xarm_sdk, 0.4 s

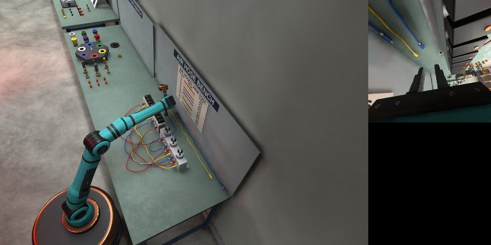R 945 207 134, 23 63 -75, -94 34 0, 26. Base. Camera 204 -811 1450, 45 45 -77, 78 -62 9
arm.set_servo_cartesian([945.2, 207.1, 134.1, -179.8, 41.7, -109.7])
arm.set_gripper_position(197)
base.move(0.0, 0.0, 0.0)

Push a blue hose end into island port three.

arm.set_servo_cartesian([981.0, 237.7, 67.5, -180.1, 41.9, -98.7])
